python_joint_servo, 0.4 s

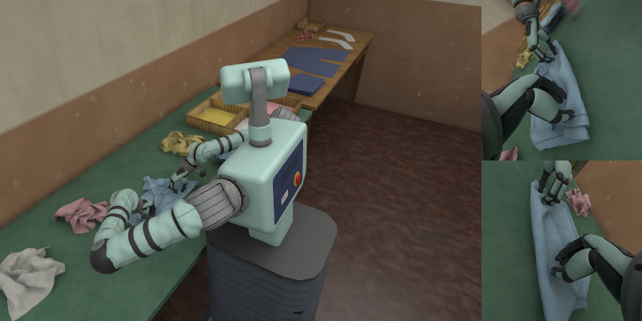R joints 38 44 -51 111 56 -67 40, 443 -97 17, 0 1 -100, 73 68 0, 13, tips 13 28 104, 18 53 105, 4 54 105. L joints 53 49 -64 98 95 -53 -15, 448 92 18, 0 0 -100, -19 98 0, 24, tips 13 -21 104, 18 -58 105, 4 -58 105. Torso joints 250. Base. Camera -297 767 1016, 37 -71 -60, -88 -47 2
right.servo_j([0.655, 0.776, -0.892, 1.939, 0.984, -1.163, 0.702])
right.gripper.move(0.013)
right.move_thumb(0.013, 0.028, 0.104)
right.move_index(0.018, 0.053, 0.105)
right.move_middle(0.004, 0.054, 0.105)
left.servo_j([0.924, 0.853, -1.122, 1.716, 1.653, -0.932, -0.264])
left.gripper.move(0.024)
left.move_thumb(0.013, -0.021, 0.104)
left.move_index(0.018, -0.058, 0.105)
left.move_middle(0.004, -0.058, 0.105)
torso.move(0.250)
base.move(0.000, 0.000, 0.000)

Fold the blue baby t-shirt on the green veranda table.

right.servo_j([0.650, 0.773, -0.894, 1.932, 0.976, -1.155, 0.696])
right.gripper.move(0.002)
right.move_thumb(0.013, 0.035, 0.102)
right.move_index(0.018, 0.048, 0.104)
right.move_middle(0.004, 0.050, 0.104)
left.servo_j([0.922, 0.848, -1.122, 1.708, 1.653, -0.930, -0.272])
left.gripper.move(0.010)
left.move_thumb(0.013, -0.028, 0.105)
left.move_index(0.018, -0.048, 0.105)
left.move_middle(0.004, -0.050, 0.105)
